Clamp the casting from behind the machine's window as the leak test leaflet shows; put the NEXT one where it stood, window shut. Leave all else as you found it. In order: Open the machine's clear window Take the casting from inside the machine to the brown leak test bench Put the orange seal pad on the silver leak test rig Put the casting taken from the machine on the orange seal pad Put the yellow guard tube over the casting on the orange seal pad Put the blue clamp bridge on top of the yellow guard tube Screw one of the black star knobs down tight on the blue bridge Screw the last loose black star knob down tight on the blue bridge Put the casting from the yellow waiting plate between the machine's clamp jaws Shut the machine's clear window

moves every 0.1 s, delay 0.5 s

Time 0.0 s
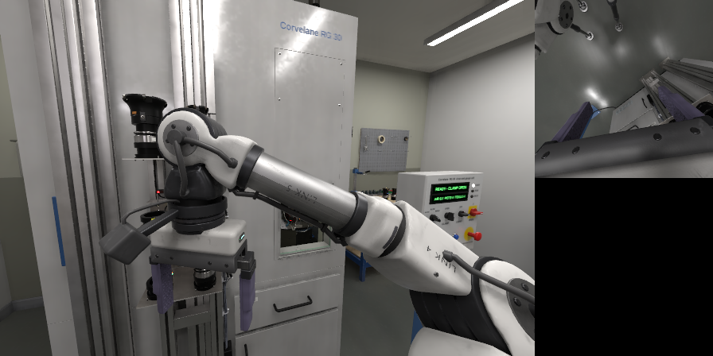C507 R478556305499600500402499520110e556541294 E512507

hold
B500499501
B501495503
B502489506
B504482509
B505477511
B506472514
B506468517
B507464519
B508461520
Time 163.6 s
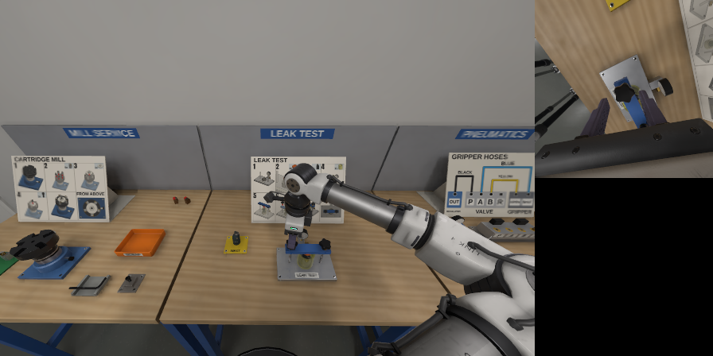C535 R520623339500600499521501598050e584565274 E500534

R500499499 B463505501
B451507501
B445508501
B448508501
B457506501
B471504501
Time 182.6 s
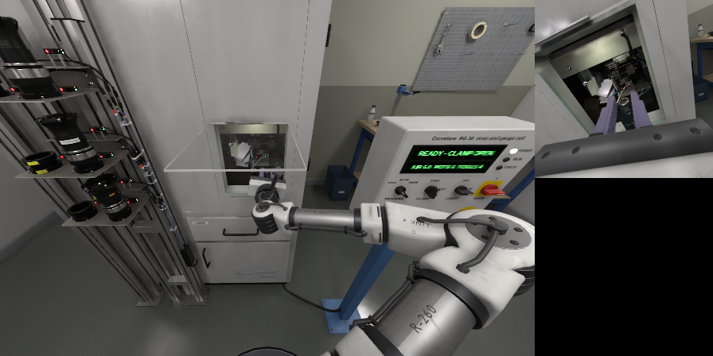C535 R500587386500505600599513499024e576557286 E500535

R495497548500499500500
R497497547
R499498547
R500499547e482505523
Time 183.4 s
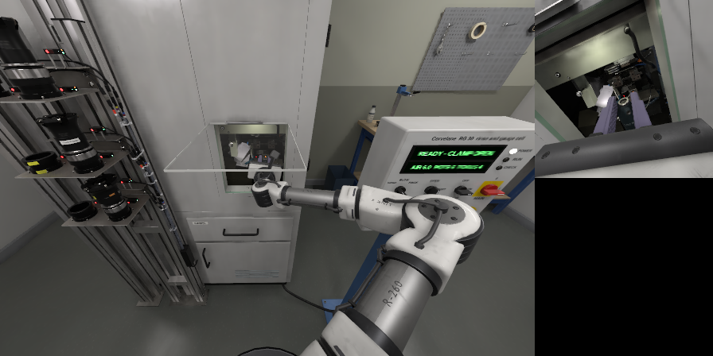C535 R498586410499505600599513500024e569560298 E500534

hold
hold
hold
hold
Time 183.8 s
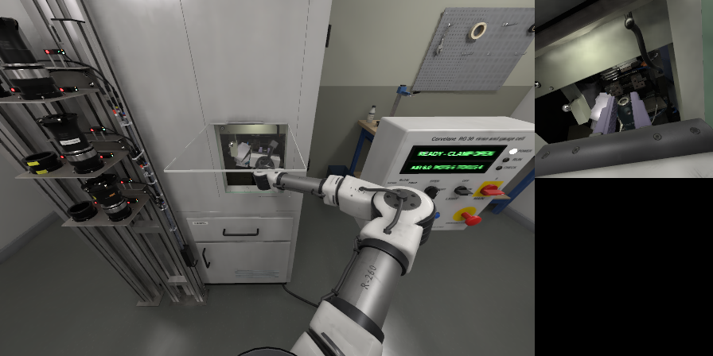C535 R498586430499505600599513500024e561562308 E500534

hold
R500500515
R500501530
R499502537
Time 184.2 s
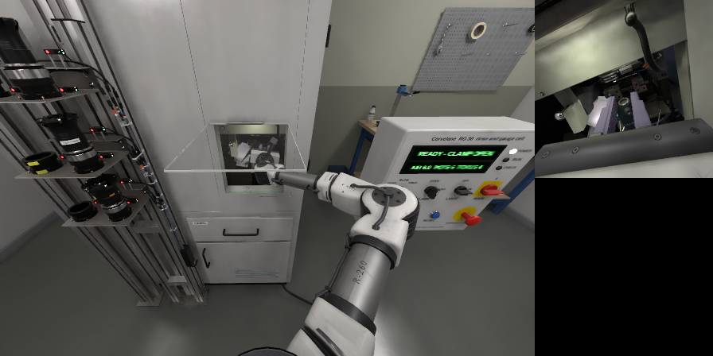C535 R497586434499505600599513500024e558564311 E500534

R499502535
R500500531
R500500528
R500501527
R500501524
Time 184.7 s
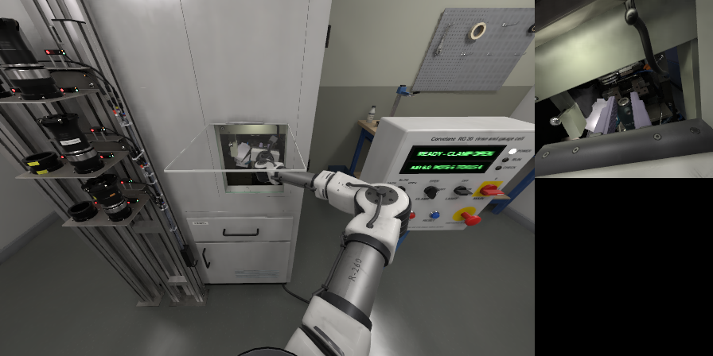C535 R497586440499505600599513500024e555565314 E500534

R500500515
hold
hold
hold
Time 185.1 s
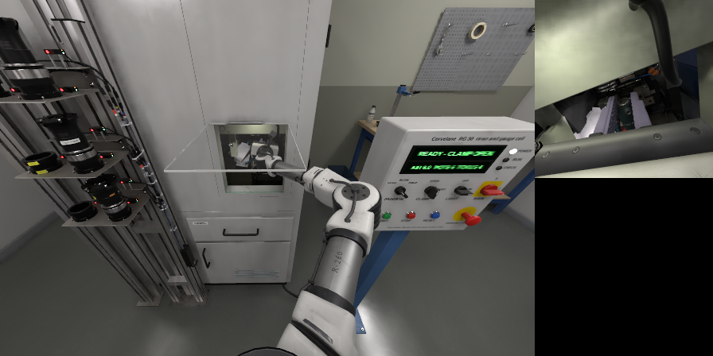C535 R497586454499505600599513500024e547569320 E500534

R500499501
R500499503
R500500504
R500500505
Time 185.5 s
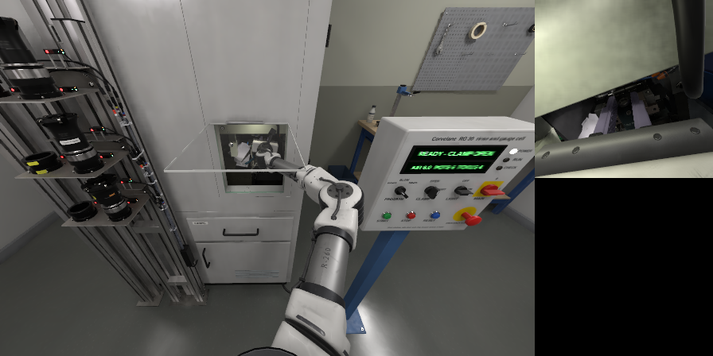C535 R497587460499505600599513500024e542571324 E500534

R500500506
R499500506500501501500
R500500505
R500499505
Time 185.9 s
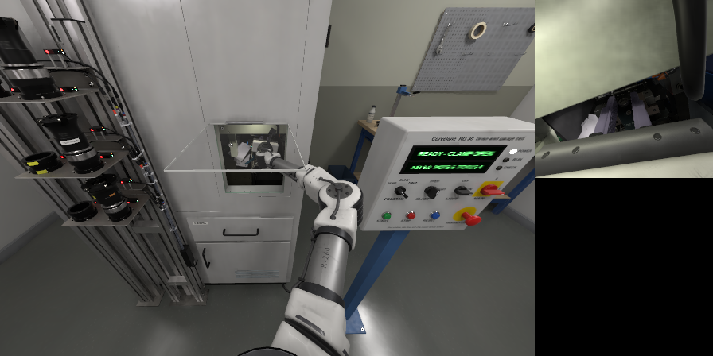C535 R497587461499505600599513500024e541571324 E500534

R501499505
R500500505
R500500505
R500499505
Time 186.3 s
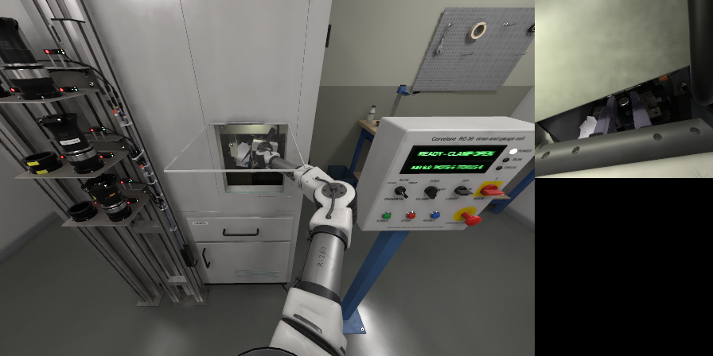C535 R497587463500505600599514499024e539572325 E500534

R500499505
R500500505
R499502505
R500503503
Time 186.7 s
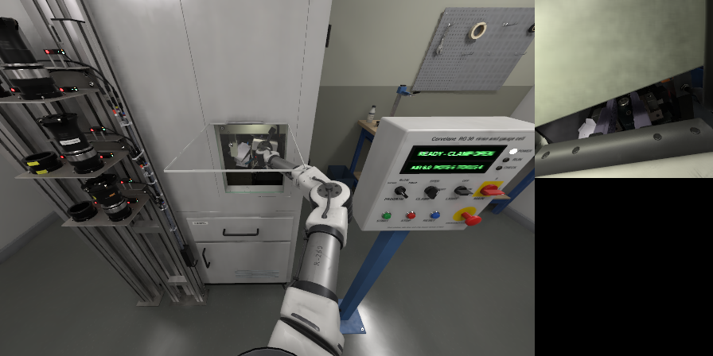C535 R497587466500505600599514499024e537572326 E500534

R500504501
R501505500
R500505500
R500500500
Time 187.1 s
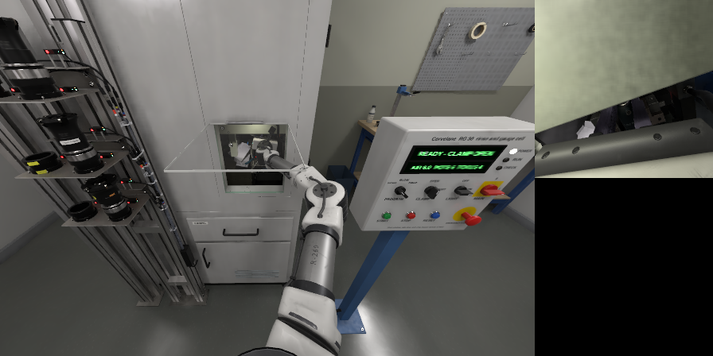C535 R497587468500505600599514499024e535573327 E500534

hold
hold
hold
hold
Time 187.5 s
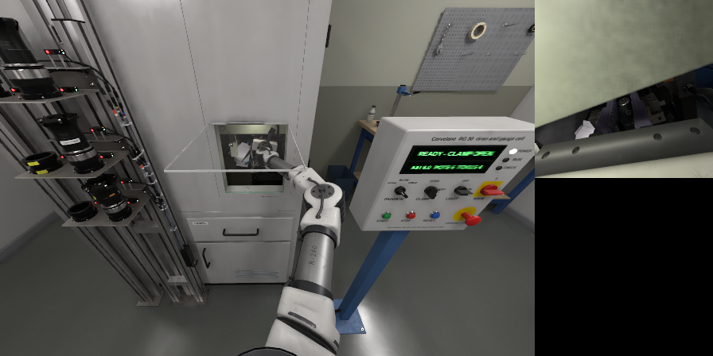C535 R497589468500504600599514499024e534575328 E500534

hold
R500500500500500500516
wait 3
R500500498
R500500489
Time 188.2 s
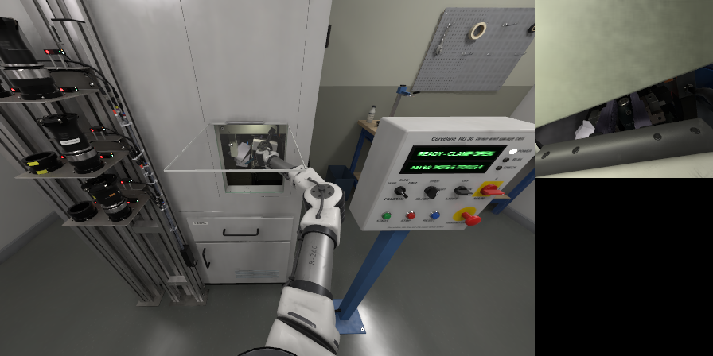C535 R497589468500505600599514499024e534575328 E500534

R501499478
R501499470
R500500466
R500500459
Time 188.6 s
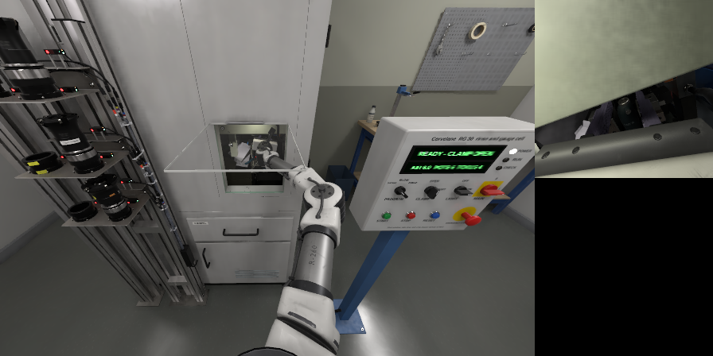C535 R497589468500505600599514499040e534575328 E500534

R500500451
R500500445e534487473
R500500443500499499460
R499500443500499498500
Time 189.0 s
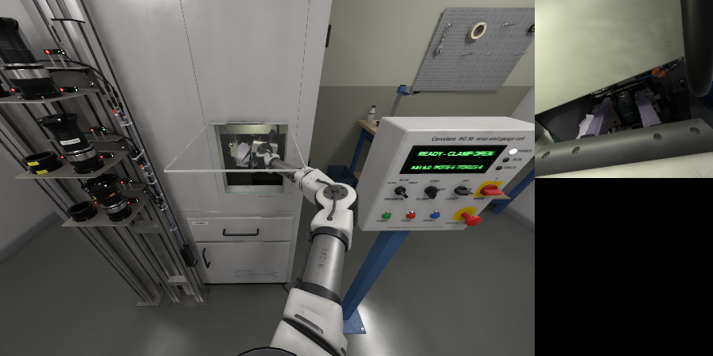C535 R497588461500505600599514499040e541573324 E500534

R497500443499500497500
R495500443498500496500
R495500442497499495500e515478475
R495500443497499495500e513476475
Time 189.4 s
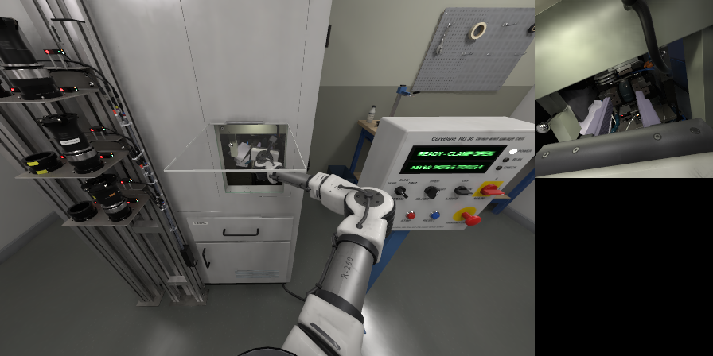C535 R497589441500505600599514499040e554569315 E500534

R495500443497500494500e515486476
R494500443497500494500e516499478
R495500445497499495500
R497500463498499497500
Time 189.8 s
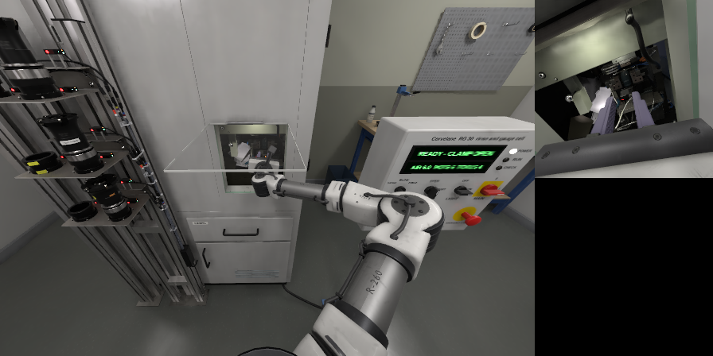C535 R496589418500506600599510500022e565563304 E500534

hold
R499501499
hold
hold
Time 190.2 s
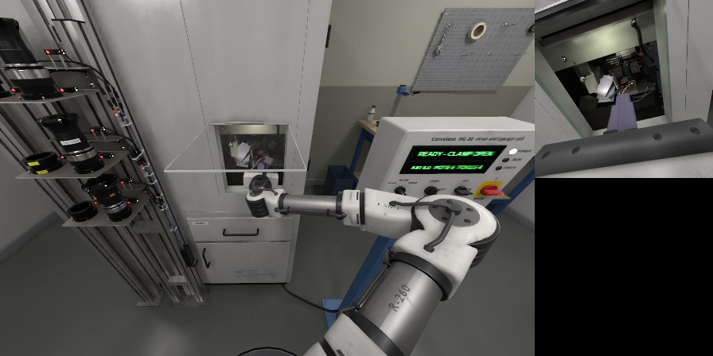C535 R494588394500510600600503500000e571558294 E500534

B493500500
B480500500
B464501500
B451501500
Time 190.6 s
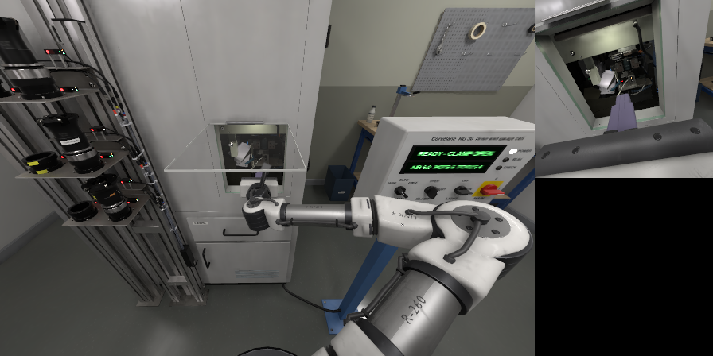C535 R494588385499512599600500501000e573556290 E500534

B442501499
B438501499
B440501500
B446501500
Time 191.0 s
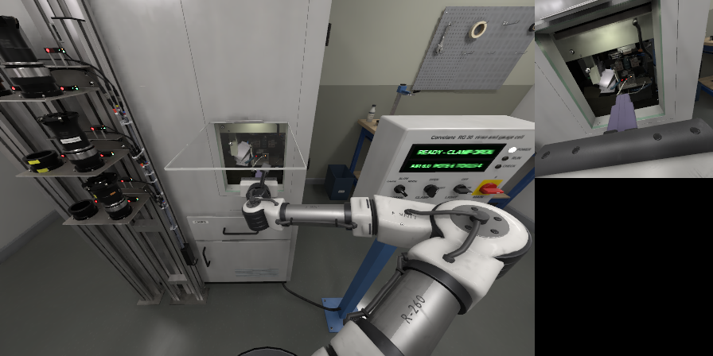C535 R494589385499512599600500501000e573556289 E500535

B457501500
B471501500
B487500500
hold
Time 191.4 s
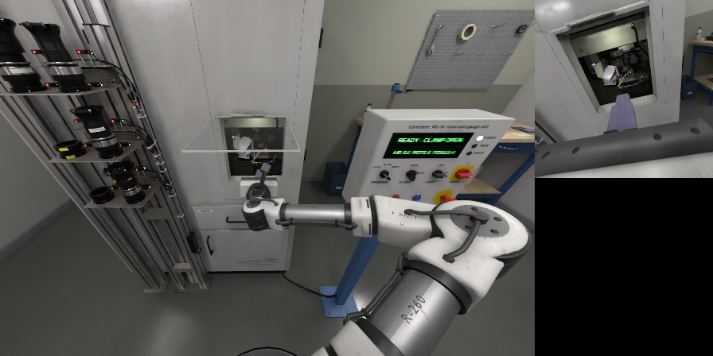C535 R493588385499512599600500501000e573556290 E500535

hold
hold
hold
hold
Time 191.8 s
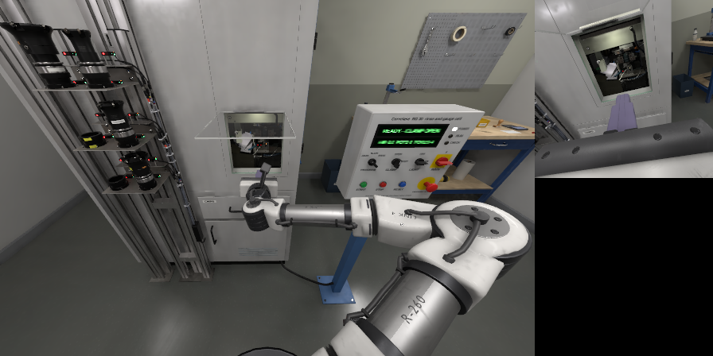C534 R493588385499511599600500501000e573556291 E500534

hold
hold
hold
R497481486e505503493
